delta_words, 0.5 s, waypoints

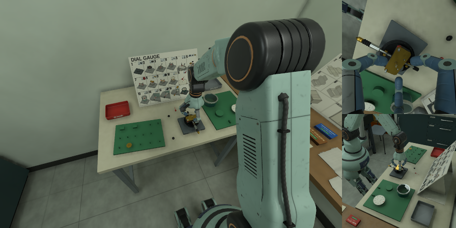R 116 577 473, 2 100 -5, -29 5 95, 51, tips 0 -34 135, 29 16 135, -29 16 135. Base. Head -17 50. Camera 649, 0 77 64, 100 0 0

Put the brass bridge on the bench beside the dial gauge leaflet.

R down 7 away 1 open 1t500500500i501500500m499500500 B500500500
